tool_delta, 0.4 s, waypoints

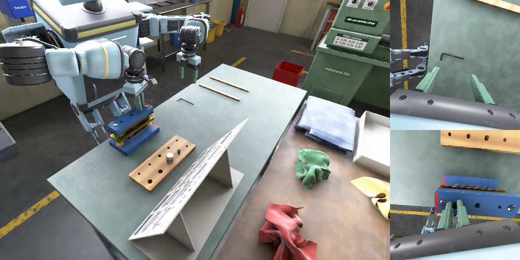R -206 515 715, 1 100 -1, -30 0 -95, 12. L -12 508 959, 0 100 0, 81 0 -58, 70. Base. Camera 660, 3 67 74, 100 -4 0

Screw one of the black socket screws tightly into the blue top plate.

R500500500498500608488 L500500500 B500500500
